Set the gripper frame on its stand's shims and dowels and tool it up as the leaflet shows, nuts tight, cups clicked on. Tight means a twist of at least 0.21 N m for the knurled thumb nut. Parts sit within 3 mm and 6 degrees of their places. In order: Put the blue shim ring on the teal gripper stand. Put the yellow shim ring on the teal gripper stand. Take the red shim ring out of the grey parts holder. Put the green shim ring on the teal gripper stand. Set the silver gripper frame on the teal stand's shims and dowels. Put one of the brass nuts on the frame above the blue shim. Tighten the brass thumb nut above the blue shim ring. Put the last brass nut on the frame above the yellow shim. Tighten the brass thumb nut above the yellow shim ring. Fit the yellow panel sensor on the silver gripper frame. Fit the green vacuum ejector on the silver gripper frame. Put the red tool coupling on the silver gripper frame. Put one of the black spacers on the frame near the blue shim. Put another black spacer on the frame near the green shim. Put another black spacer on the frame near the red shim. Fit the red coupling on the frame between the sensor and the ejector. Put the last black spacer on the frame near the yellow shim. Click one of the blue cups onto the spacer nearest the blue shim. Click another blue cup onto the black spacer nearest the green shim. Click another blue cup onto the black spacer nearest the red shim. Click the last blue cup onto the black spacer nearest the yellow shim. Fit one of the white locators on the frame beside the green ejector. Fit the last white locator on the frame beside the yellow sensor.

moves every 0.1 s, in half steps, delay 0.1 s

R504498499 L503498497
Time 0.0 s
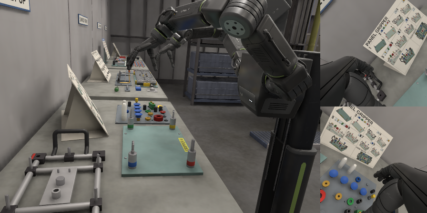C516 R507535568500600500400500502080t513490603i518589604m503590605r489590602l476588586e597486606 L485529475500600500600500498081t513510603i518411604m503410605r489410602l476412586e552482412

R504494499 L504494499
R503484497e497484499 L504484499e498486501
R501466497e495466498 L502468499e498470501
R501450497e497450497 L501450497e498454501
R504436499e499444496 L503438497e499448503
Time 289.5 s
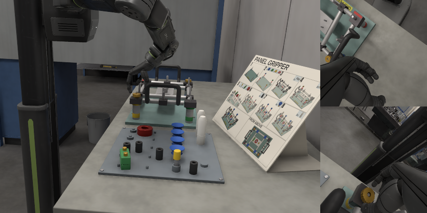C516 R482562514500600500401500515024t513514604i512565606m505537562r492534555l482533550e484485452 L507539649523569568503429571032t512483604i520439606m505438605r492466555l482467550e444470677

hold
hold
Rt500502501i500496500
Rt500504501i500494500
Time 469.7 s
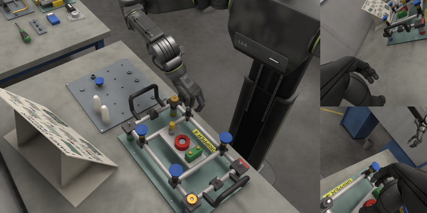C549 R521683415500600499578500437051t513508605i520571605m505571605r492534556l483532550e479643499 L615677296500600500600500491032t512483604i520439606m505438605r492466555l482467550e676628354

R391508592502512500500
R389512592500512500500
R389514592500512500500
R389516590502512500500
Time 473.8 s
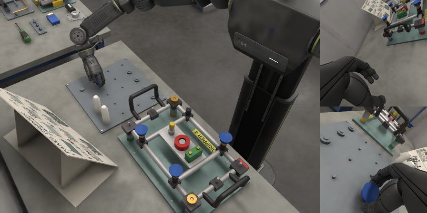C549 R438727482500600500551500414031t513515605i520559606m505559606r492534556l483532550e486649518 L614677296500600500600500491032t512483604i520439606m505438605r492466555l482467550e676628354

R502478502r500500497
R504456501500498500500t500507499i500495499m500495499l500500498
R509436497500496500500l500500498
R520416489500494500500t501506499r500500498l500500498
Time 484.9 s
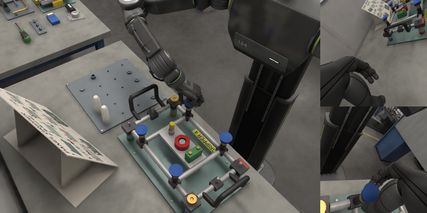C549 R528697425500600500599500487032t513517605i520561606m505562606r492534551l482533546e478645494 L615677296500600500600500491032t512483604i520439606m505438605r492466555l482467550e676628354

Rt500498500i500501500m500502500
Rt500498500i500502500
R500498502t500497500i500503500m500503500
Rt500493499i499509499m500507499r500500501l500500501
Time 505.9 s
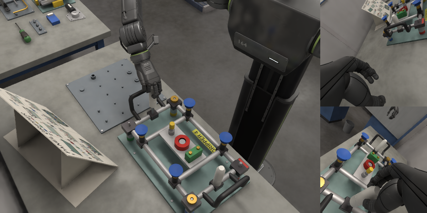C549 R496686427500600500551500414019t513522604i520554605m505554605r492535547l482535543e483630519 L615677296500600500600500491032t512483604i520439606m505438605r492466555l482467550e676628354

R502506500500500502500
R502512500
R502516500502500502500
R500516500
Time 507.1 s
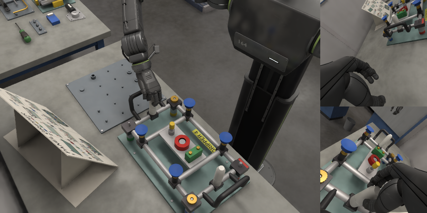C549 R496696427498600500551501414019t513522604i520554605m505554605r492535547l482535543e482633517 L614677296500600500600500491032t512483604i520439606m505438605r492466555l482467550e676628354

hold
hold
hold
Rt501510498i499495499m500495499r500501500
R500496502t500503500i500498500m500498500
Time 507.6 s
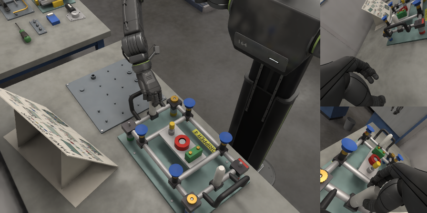C549 R496696427498600500551501414019t513522604i520554605m505554605r492535547l482535543e482633517 L615677296500600500600500491032t512483604i520439606m505438605r492466555l482467550e676628354

R500490502t500499500i500501500m500501500r500499500
R500480502t500499500i500501500r500499500
R499464504500502500500t500499499i500502499m500502499
R499450508500504500500t500498500i500503500m500503500
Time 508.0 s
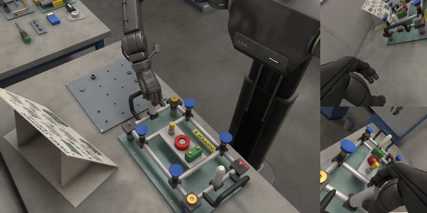C549 R496693427498600500551501414023t513520605i520555605m505556605r492535547l482535543e482632518 L614677296500600500600500491032t512483604i520439606m505438605r492466555l482467550e676628354

R490442523500508500500t500495500i500507500m500507500r500500501l500499501
R481440542500514500500t500495500i500507500m500507500r500498502l500500502
R467448568500520498500r500499505l500499503
R456454588500524498500r500499504l501498503
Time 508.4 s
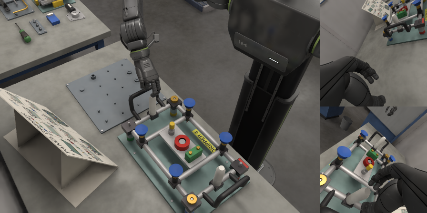C549 R493683432498600500544501410035t513515604i520562605m505563605r492533549l481535545e486629526 L615677296500600500600500491032t512483604i520439606m505438605r492466555l482467550e676628354

R447468605500526498500l501498504
R444476613500526498500r499501503
R442488614500526498500l500500503
R442496612500526498500r500501503e574500572
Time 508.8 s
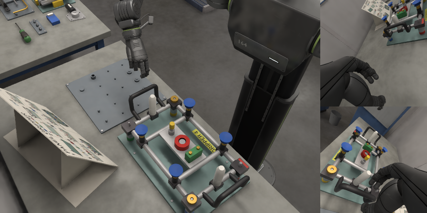C549 R485678448499600500532500405036t513515604i520563605m505564605r492534553l482533548e495628538 L615677296500600500600500491032t512483604i520439606m505438605r492466555l482467550e676628354

R445506605500526500500r500500502e568504559 Le498504500
R451514596502524500500e558504543
R462520577502520500500e544500529
R471526558502516500500e531498521
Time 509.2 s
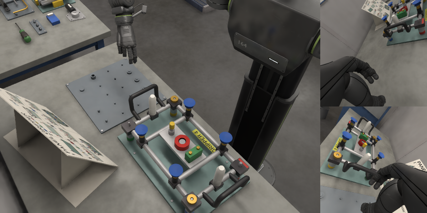C549 R475679466500600500517500401036t513515604i520563605m505564605r492534555l482533550e507628550 L614677296500600500600500491032t512483604i520439606m505438605r492466555l482467550e676629354

R482526538500510500500e517500511
R491522521500506500500e509502505 Le500500500
hold
hold
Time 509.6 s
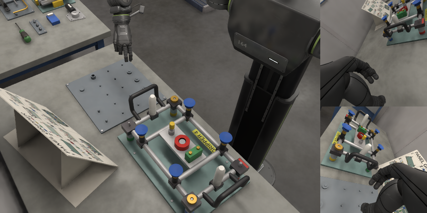C549 R472684472500600500511500401036t513515604i520563605m505564605r492534555l482533550e511628553 L614677296500600500600500491032t512483604i520439606m505438605r492466555l482467550e676629354

hold
hold
R502500502
hold
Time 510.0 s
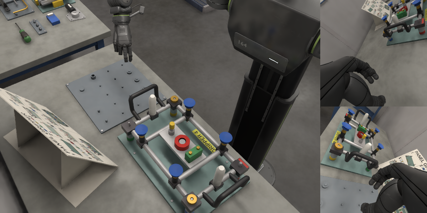C549 R472684472500600500511500401036t513515604i520563605m505564605r492534555l482533550e512628553 L614677296500600500600500491032t512483604i520439606m505438605r492466555l482467550e676628354

hold
hold
hold
hold
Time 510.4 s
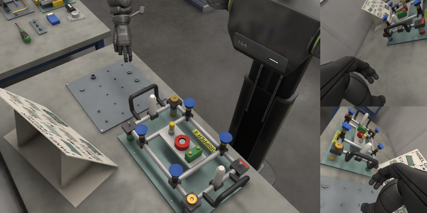C549 R472684472500600500511500401036t513515604i520563605m505564605r492534555l482533550e512628553 L614677296500600500600500491032t512483604i520439606m505438605r492466555l482467550e676628354

done
